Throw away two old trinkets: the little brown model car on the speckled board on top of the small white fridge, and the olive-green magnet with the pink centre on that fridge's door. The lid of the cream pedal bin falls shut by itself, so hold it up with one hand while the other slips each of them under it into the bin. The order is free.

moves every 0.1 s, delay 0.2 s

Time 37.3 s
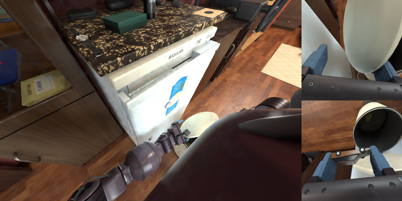C553 R615631301511598514424517438071e641549223 L553655307575533557540547421094e455609231

R487552497512498499500
R483552500510498500500e466543488
R480552502507498500500
R478551503504499500500
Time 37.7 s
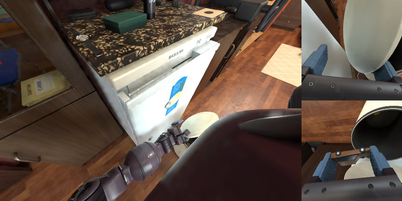C553 R611654299512593534427531439071e627565211 L553655307575533557540547421094e455609231

R478549506503500500500
R478547506
R481539505
R486529504
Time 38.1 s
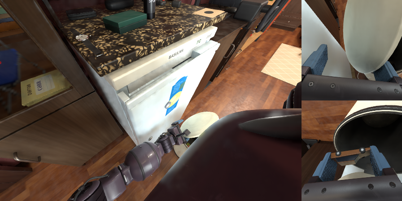C553 R601676300511591540428535440071e614583212 L553655307575533557540547421094e455609231

R493516502
hold
hold
R500499500
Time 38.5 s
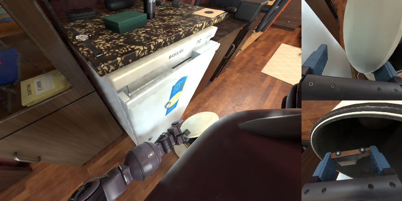C553 R596687302511591540428535440071e606593216 L553655307575533557540547421094e455609231

hold
hold
hold
R500499500
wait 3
R500500500500500500516
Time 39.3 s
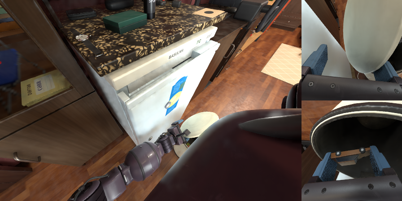C553 R596687301511591540428535440071e606593215 L553655307575533557540547421094e455609231

hold
hold
hold
hold
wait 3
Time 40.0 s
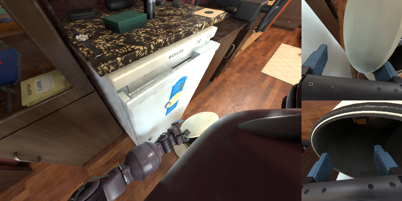C553 R596687301511591540428535440087e606593215 L553655307575533557540547421094e455609231

hold
hold
R505490499
R511479498
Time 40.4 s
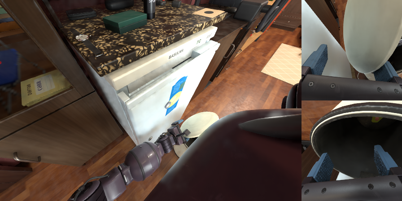C553 R596687301511591540428535440087e606593215 L553655307575533557540547421094e455609231

R518470498
R522465498
R526463499 L502500498503502500500
R530465501e526468497 L505500496506505500500
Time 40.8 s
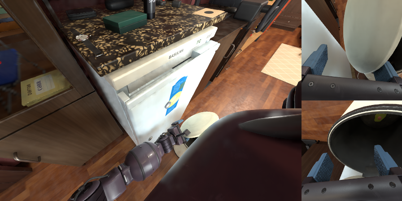C553 R603675301511591540428535440087e614583212 L553655307575533557540547421094e455609231

R533468503e527467501 L507501494508508501500
R535469504e528466506 L508501493510509502500
R537470505500499500500e528463507 L509502492511510502500
R536470505 L508503491511510502500
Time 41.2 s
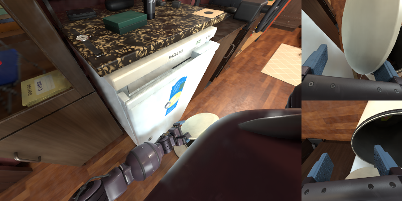C553 R615662302511591540428535440087e623573212 L555656305580528554533555423094e456609231

R535471505 L507503491511510503500
R534473504 L507503491511510503500
R529477504 L507503492510511503500
R521483503 L507505492510511504500
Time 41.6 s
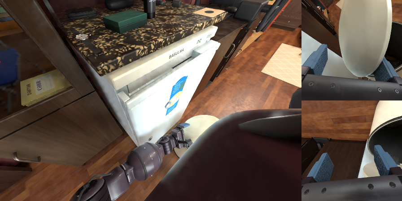C553 R631648304511591540428535440087e635556216 L559656301586523546519568430094e458608232

R512491502 L507505492510511504500
L507505491509511505500
L506505492509510505500
L506506493509510505500
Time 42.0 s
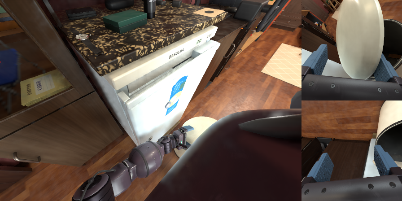C553 R639642305511591540428535440087e640544220 L563659297592522533502580440094e460606236

L506507493509511506500
R500500500 L505507493509511506500
L505507493510510507500
L505509493510508508500
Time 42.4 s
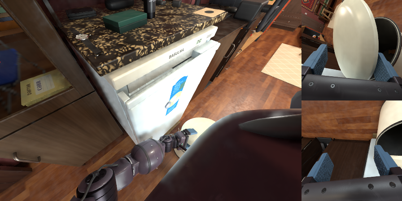C553 R639642305511591540428535440087e640545219 L565661294594526522488586451094e463604239

L504511494510505509500
L503512495510503509500
L502510496509501508500
L500508497507500506500
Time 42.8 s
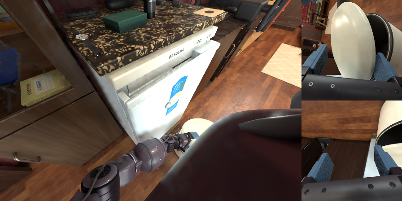C553 R639642305511591540428535440087e640545219 L567667291592535517471590468094e466602242

L491503495504500503500
L480497493
L472488491
L470479488
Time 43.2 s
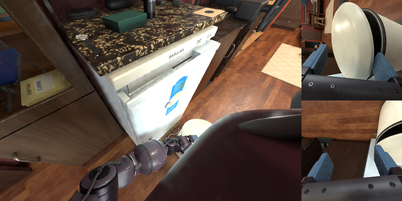C553 R639642305511591540428535440087e640545219 L565668289590539520466590474094e464602241

L471474485500500500500
L474471484
L478473485
L483478488
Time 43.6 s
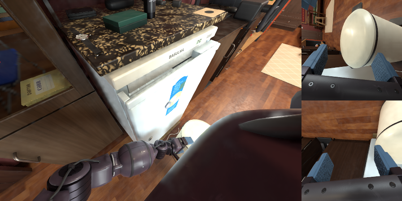C553 R639642305511591540428535440087e640545219 L552659283590539520466590474094e444598243

L491488492
hold
L500500500
hold
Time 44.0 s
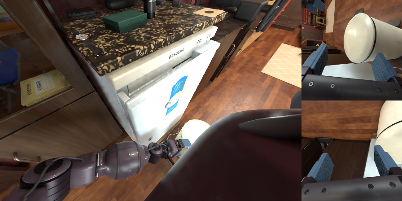C553 R639642305511591540428535440087e640545219 L546651278590539520466590474094e431592245

hold
hold
hold
hold
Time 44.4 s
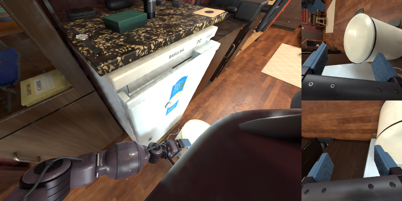C553 R639642305511591540428535440087e640545219 L546651278590539520466590474094e431592245

hold
hold
hold
hold
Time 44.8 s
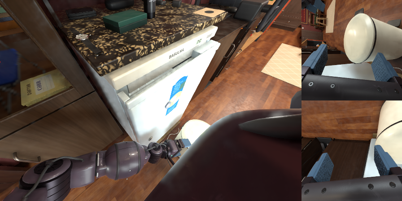C553 R639642305511591540428535440087e640545219 L546651278590539520466590474094e432592245

hold
hold
hold
hold
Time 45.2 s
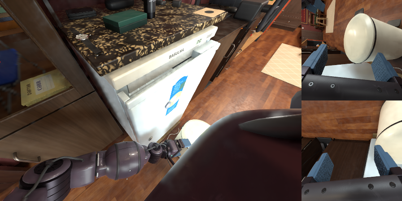C553 R639642305511591540428535440087e640545219 L546651278590539520466590474094e432592245

done
